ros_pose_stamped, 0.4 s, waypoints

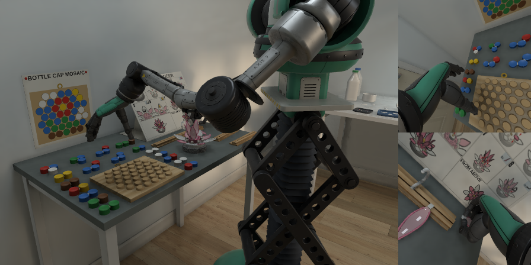R 281 -607 11, 4 -2 -100, 90 -43 5, 0, tips 17 35 106, 19 55 108, 7 44 65, -10 41 59, -21 41 53. L 549 14 166, 0 0 -100, -100 0 0, 96, tips 15 12 123, 21 -106 124, 4 -106 125, -13 -107 122, -28 -104 102. Base. Camera 279 882 476, 0 -95 -32, -100 0 1
right_pose: {position: {x: 0.2810, y: -0.6066, z: 0.0111}, orientation: {x: 0.846, y: 0.532, z: 0.012, w: 0.021}}
right_gripper: {position: 0.0000}
right_thumb: {thumb_x: 0.0174, thumb_y: 0.0351, thumb_z: 0.1059}
right_index: {index_x: 0.0187, index_y: 0.0551, index_z: 0.1076}
right_middle: {middle_x: 0.0068, middle_y: 0.0441, middle_z: 0.0650}
right_ring: {ring_x: -0.0096, ring_y: 0.0412, ring_z: 0.0586}
right_little: {little_x: -0.0214, little_y: 0.0406, little_z: 0.0529}
left_pose: {position: {x: 0.5494, y: 0.0142, z: 0.1659}, orientation: {x: 0.707, y: -0.707, z: -0.001, w: 0.001}}
left_gripper: {position: 0.0960}
left_thumb: {thumb_x: 0.0151, thumb_y: 0.0120, thumb_z: 0.1231}
left_index: {index_x: 0.0211, index_y: -0.1057, index_z: 0.1242}
left_middle: {middle_x: 0.0040, middle_y: -0.1062, middle_z: 0.1253}
left_ring: {ring_x: -0.0125, ring_y: -0.1069, ring_z: 0.1216}
left_little: {little_x: -0.0281, little_y: -0.1044, little_z: 0.1022}
base: {forward: 0.0000, left: 0.0000, turn_left: 0.000}

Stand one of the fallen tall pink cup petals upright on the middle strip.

right_pose: {position: {x: 0.2804, y: -0.6075, z: 0.0276}, orientation: {x: 0.842, y: 0.538, z: 0.012, w: 0.021}}
right_gripper: {position: 0.0011}
right_thumb: {thumb_x: 0.0180, thumb_y: 0.0379, thumb_z: 0.1048}
right_index: {index_x: 0.0191, index_y: 0.0522, index_z: 0.1061}
right_middle: {middle_x: 0.0068, middle_y: 0.0441, middle_z: 0.0658}
right_ring: {ring_x: -0.0097, ring_y: 0.0409, ring_z: 0.0587}
right_little: {little_x: -0.0211, little_y: 0.0406, little_z: 0.0527}
left_pose: {position: {x: 0.5493, y: 0.0143, z: 0.1659}, orientation: {x: 0.708, y: -0.707, z: -0.001, w: 0.000}}
base: {forward: -0.0002, left: -0.0001, turn_left: -0.001}
